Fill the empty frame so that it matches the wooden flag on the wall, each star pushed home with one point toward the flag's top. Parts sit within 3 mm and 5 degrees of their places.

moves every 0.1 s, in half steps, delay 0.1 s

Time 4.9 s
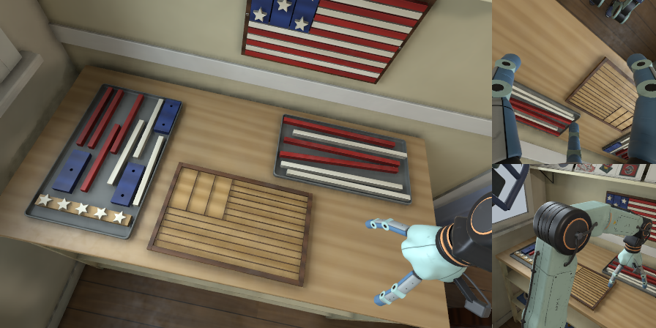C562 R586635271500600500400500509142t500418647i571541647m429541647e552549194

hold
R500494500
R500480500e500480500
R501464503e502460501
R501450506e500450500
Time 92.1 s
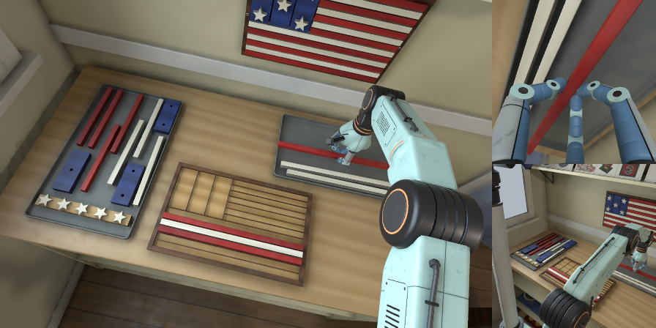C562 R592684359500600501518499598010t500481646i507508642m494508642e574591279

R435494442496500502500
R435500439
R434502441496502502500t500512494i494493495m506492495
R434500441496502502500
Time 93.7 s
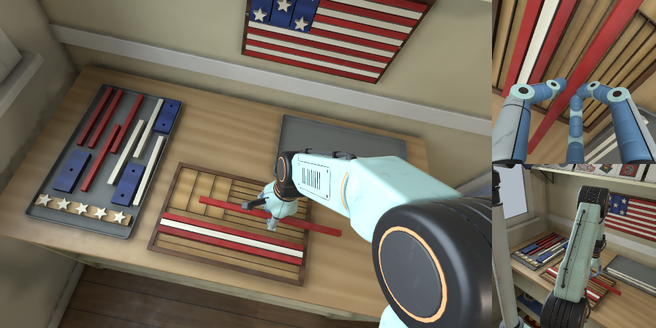C562 R533683307496600495520506598010t500481646i506508642m494508642e546552257

R434498441496502502500
R435498442496502502500
R438500442
R451508455498500503500
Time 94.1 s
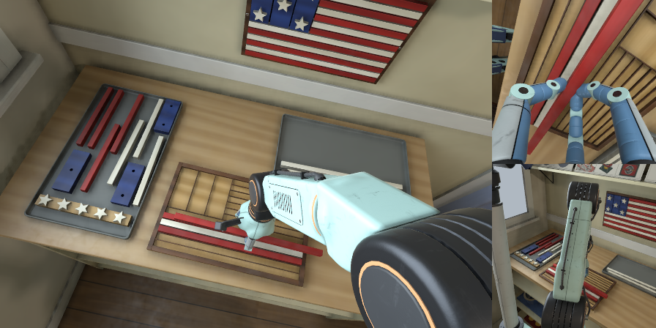C562 R516683293495600493521508597010t500481646i506508642m494508642e537548251

R463516466
R470520470
R471520471
R480516479
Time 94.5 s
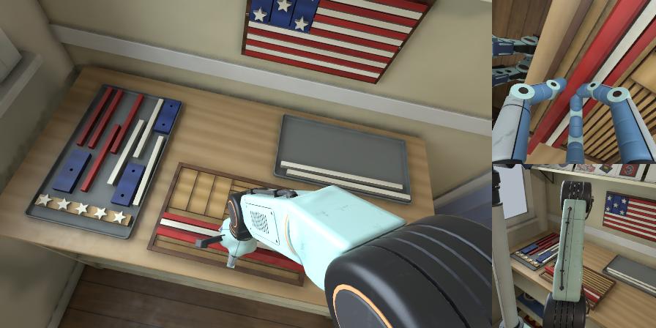C562 R508686285494599492521509597010t500481646i506508642m494508642e532549250

R491510492
R496508499
R496508499
hold
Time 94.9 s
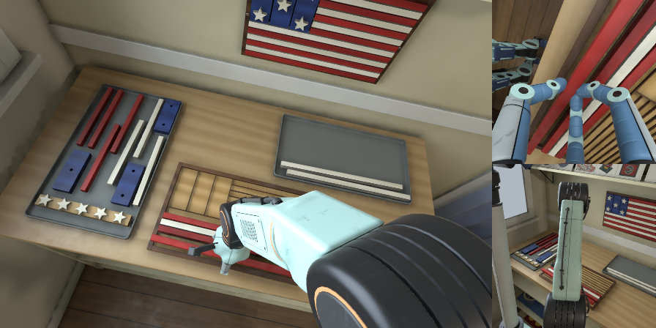C562 R506689283493599492521509597010t500481646i506508642m494508642e530550251

hold
hold
R502500497503498499500
R502502494504498498500
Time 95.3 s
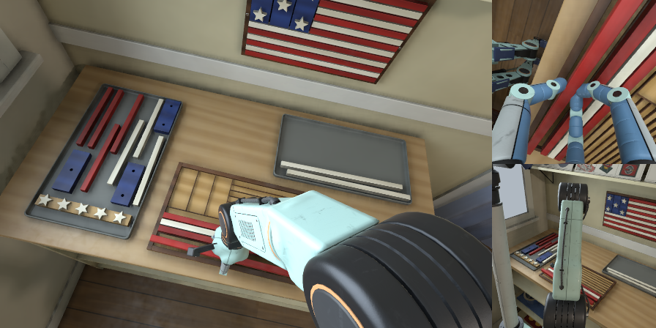C562 R506689283493599492521509597010t500481646i506508642m494508642e530551251

hold
R501502498
hold
hold
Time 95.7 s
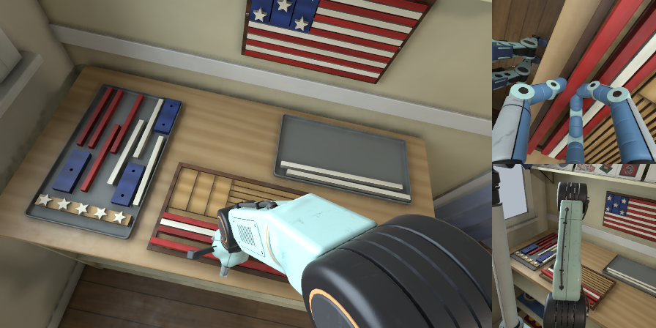C562 R506690282494600494520507598010t500481646i506508642m494508642e530550251

hold
R500502500502500501500
R498504499
R500506500
hold
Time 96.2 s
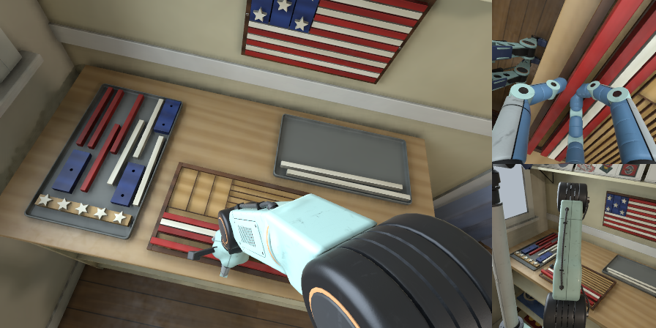C562 R506690282494600494520507598010t500481646i506508642m494508642e530551251

R500504500
R500504500
R500504500
hold
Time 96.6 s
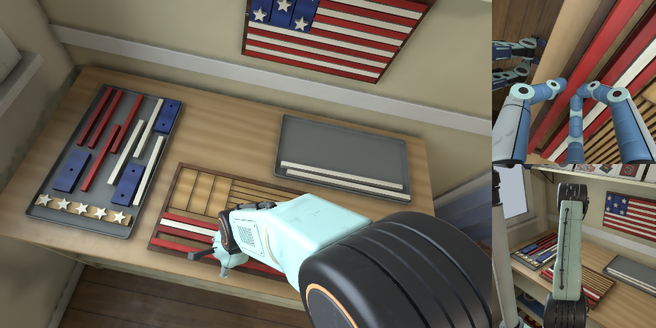C562 R506691282494600494520507598010t500481646i506508642m494508642e529551252

hold
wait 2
R503502499
R504502501498500499500
R503502499
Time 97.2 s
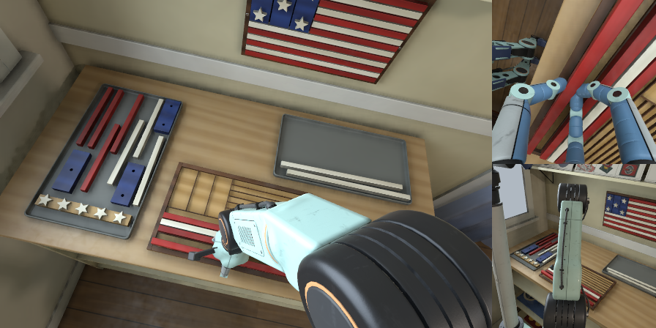C562 R506692282494600494520507598010t500481646i506508642m494508642e529552252

R502502501
R500504500499500497500
hold
R501504498
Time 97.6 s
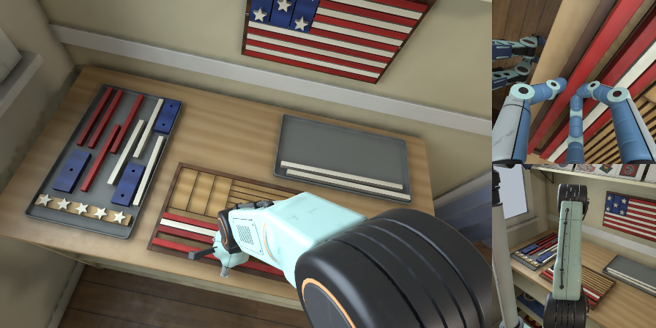C562 R506693282495600493520507598010t500481646i506508642m494508642e529552253

R501502498498500499500
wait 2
Rt500513494m507492495
Rt500509496i498495498m502495498
Rt500501499i507500502m493501502
R502498501t500496500i513504504m486504504
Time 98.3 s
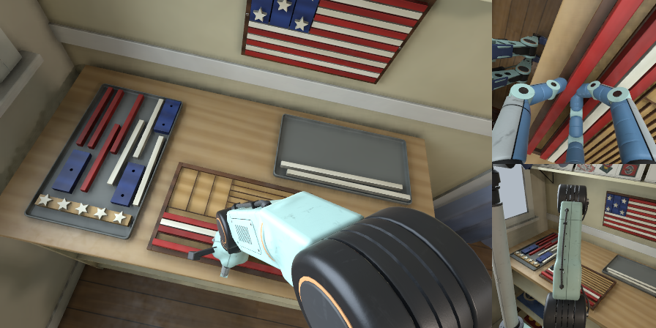C562 R506693282496600493520508598010t500481646i507508642m494508642e529553253

Rt500495500i514504504m485505504
R500498500t500496501i513504504m486504504
Ri505502502m495502502
Rm499500500
